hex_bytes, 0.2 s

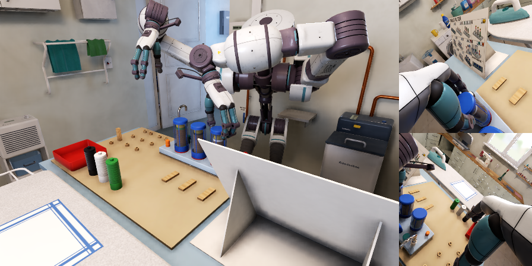R -202 151 1023, 0 100 0, -38 0 -92, 119, tips 21 -13 152, 30 130 154, 6 130 155. L 59 314 770, 0 100 0, -57 0 82, 47, tips 20 -22 153, 30 -90 154, 5 -87 154. Base. Camera 479, -1 38 92, 100 2 0

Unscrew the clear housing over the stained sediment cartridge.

8008008008008008000008008008008008008008008008008048027F87FA806740BC0800800800800800800800800800800800800
